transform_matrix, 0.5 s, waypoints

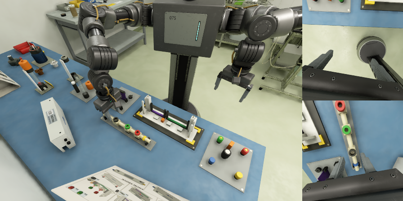R 633 -208 91, 0 0 -100, 97 -26 0, 46. L 390 279 141, 0 0 -100, -43 -90 0, 110. Base. Camera 959 118 623, -63 -26 -73, -33 94 -4
right matrix: 0.256 0.967 0.001 0.633 0.967 -0.256 0.001 -0.208 0.001 0.001 -1.000 0.091; gripper: 0.046
left matrix: 0.901 -0.433 0.001 0.390 -0.433 -0.901 0.000 0.279 0.001 0.000 -1.000 0.141; gripper: 0.110
base: 0.000 0.000 0.000

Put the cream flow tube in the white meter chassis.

right matrix: 0.256 0.967 0.001 0.631 0.967 -0.256 0.000 -0.208 0.001 0.001 -1.000 0.071
left matrix: 0.901 -0.433 0.000 0.416 -0.433 -0.901 -0.001 0.285 0.000 0.001 -1.000 0.135; gripper: 0.097
